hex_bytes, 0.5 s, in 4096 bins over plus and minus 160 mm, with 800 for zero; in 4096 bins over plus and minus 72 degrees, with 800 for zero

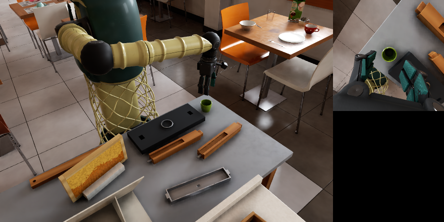R 162 669 982, 0 100 0, -49 0 -87, 72. Base. Camera 810, -3 64 77, 100 5 0

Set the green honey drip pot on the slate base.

82B828A5F8047FB7F25B9800800800
